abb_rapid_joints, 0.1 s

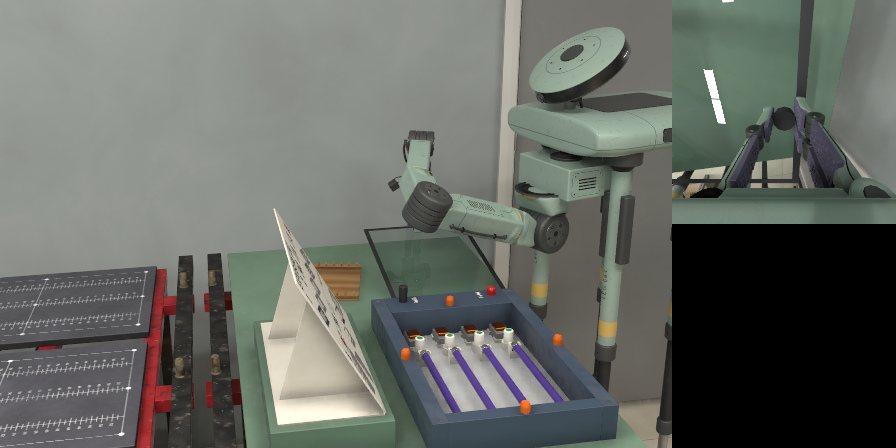R joints -9 106 67 126 66 89 -107, 397 -333 912, -4 -16 -99, -25 -95 17, 25. Torso joints 555. Base. Camera 1512 1645 1675, -38 -87 -32, -91 41 -2
MoveAbsJ [-9.4,106.1,66.5,126.2,66.0,89.1,-107.3], vmax, fine, tool0;
g_MoveTo 24.6;
Set_torso [555.0];
Set_base [0.0,0.0,0.0];

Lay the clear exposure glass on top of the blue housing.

MoveAbsJ [-12.8,105.6,60.8,126.4,63.4,89.3,-106.1], vmax, fine, tool0;
g_MoveTo 0.0;
Set_base [0.1,0.1,0.0];
